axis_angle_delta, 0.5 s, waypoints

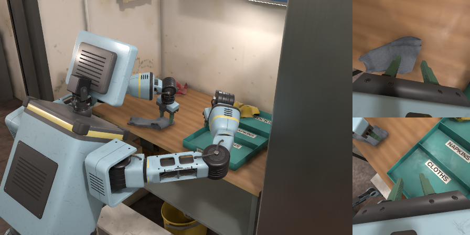R 629 -254 138, 32 47 -83, 82 -57 -1, 43. L 658 41 57, 17 24 -96, -2 -97 -24, 52. Base. Camera -620 -1073 969, 68 56 -47, 63 -77 0

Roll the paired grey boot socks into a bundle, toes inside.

right position: 0.0 0.0 0.0
left position: 0.1 0.9 -3.4; rotation: 0.54 -0.12 -0.83 1.9; gripper: 4.5
base: 0.0 0.0 0.0
